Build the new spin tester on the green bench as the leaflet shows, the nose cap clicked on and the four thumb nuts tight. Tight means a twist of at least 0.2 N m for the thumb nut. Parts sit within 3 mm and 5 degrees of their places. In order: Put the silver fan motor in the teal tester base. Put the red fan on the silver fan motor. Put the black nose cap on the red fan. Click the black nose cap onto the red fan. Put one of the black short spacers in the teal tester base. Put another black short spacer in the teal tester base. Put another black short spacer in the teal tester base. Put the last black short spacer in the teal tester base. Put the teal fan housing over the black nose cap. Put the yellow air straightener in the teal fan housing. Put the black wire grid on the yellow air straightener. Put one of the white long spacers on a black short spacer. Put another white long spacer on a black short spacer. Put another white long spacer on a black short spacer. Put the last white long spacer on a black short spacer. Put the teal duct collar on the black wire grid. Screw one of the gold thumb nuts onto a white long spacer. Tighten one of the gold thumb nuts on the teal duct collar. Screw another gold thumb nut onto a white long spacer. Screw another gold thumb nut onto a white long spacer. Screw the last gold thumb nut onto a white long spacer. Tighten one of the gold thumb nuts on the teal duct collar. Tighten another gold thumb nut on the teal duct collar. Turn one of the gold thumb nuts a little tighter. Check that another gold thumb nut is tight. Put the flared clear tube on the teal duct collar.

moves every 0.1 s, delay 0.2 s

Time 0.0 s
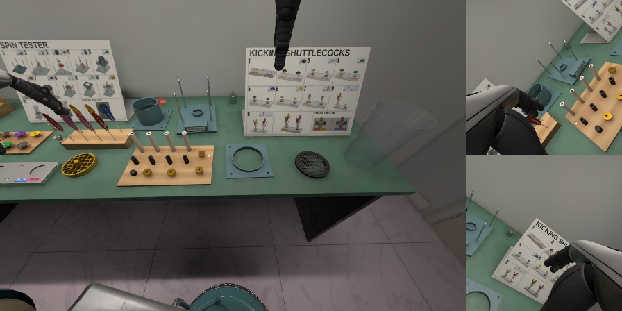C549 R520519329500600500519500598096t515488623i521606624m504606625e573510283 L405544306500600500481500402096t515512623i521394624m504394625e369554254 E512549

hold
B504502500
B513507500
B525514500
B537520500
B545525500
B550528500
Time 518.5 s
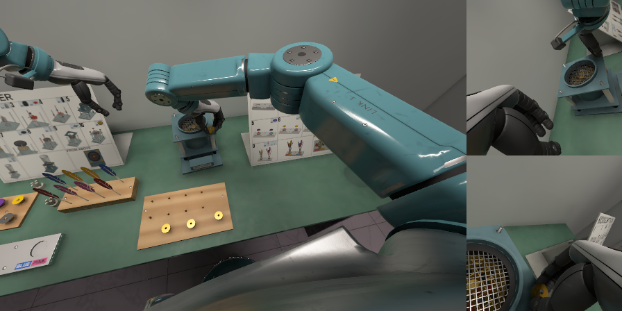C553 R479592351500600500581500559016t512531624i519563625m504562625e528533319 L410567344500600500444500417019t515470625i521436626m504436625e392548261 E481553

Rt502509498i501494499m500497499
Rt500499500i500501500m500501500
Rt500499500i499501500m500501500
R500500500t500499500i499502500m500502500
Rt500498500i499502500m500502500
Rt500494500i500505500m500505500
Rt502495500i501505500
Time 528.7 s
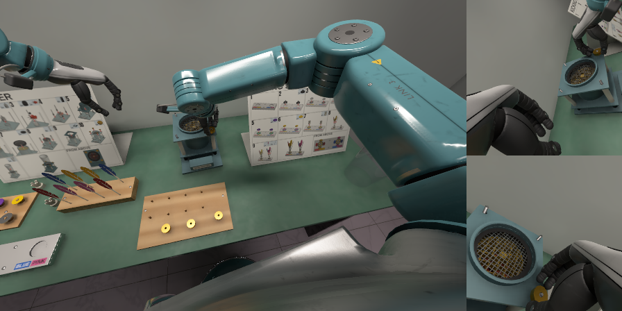C553 R479591350501600500514500599029t515524624i521569625m504569625e546527324 L410567344500600500444500417019t515470625i521436626m504436625e392548261 E481553

R501501499500489500500
hold
hold
hold
Rt500504500i500495500m500495500
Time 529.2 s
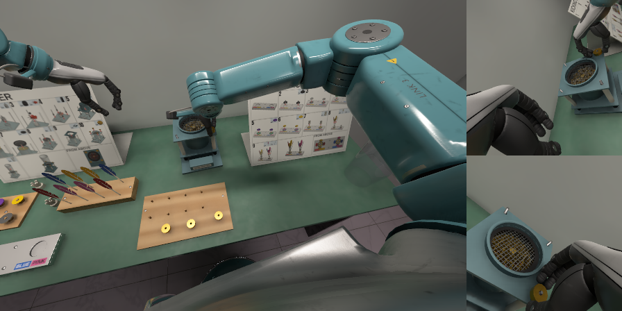C553 R480591350500600501493499600029t515525624i521569625m504569625e553527325 L410567344500600500444500417019t515470625i521436626m504436625e391548261 E481553

hold
Ri500495500m500495500
Rt500500501i500495500m500495500
Rt500498500i500495500m500495500
Rt500501500i500499500m500499500
Rt501515496i500492497m500496498
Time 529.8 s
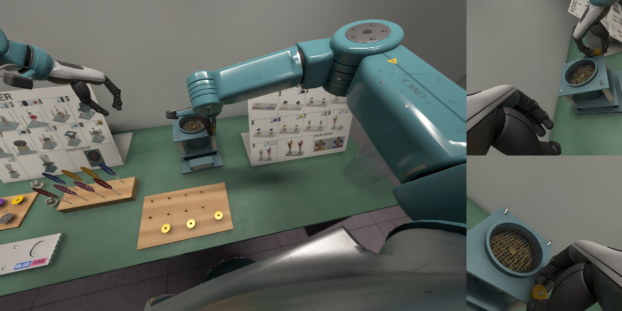C553 R480591350500600501494499600021t515527625i521562626m504563626e553527325 L410567344500600500444500417019t515470625i521436626m504436625e391548261 E481553

Rt503528490i499483492m501492495
Rt504535485i499477489m501488494
Rt503531487i499480491
Rt502523492i497487495m500491496
Rt502524491m500490496
Rt503523491
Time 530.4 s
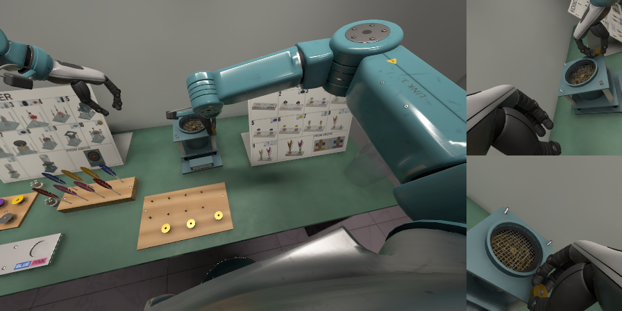C553 R480591350500600500494500600014t516530624i526557624m504562625e553527325 L410567344500600500444500417019t515470625i521436626m504436625e391548261 E481553

Rt504525491i497487495
Rt504528489i497484493m501488495
R502500500500501500500t505533485i497481491m501486493
R502500501500506500500
R502500501499513500500e489498498
R503500500499516500500m502486494
R504500500500517499500
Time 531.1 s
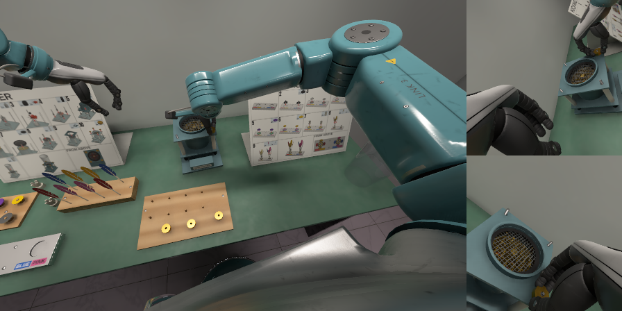C553 R479591350500600501496499600015t513530624i519559624m503562625e552527324 L410567344500600500444500417019t515470625i521436626m504436625e392548261 E481553

R504500500500517499500
R505500500500517499500t510533485m500485493
R505500499500511499500
R505500499500505499500
hold
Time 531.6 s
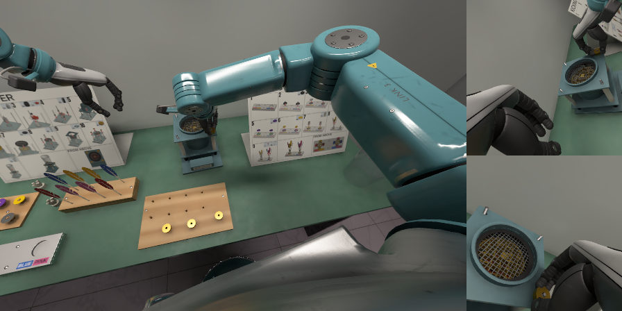C553 R479592350500600500521500598015t510530623i518558624m505563625e545529324 L410568344500600500444500417019t515470625i521436626m504436625e392549261 E481553

Rt512533485i501482492
hold
R505500499500505500500
R505500499500509500500
R505500499499512499500
R504500499499514499500
